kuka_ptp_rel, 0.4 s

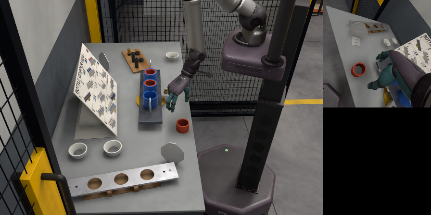R joints -24 55 15 133 -12 -39 -22, 289 263 128, 0 0 -100, 46 89 0, 84, tips 15 -3 125, 24 96 125, 6 96 125, -10 40 66, -21 39 59. Torso joints 857. Base. Camera -37 1345 1033, 27 -72 -63, -93 -36 0

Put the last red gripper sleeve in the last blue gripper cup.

PTP_REL {A1 -3.81, A2 9.26, A3 -1.04, A4 -4.66, A5 0.25, A6 -4.10, A7 -2.42}
GRIP(83.7)
